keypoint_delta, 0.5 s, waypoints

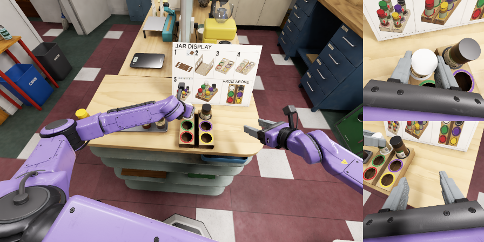R 280 508 348, -35 59 73, 90 0 43, 60. L 30 575 496, 33 71 62, 88 0 -47, 45. Base. Camera 661, 0 81 59, 100 0 0

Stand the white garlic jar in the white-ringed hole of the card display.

R500501500 L500499500511499494490499505 B500500500
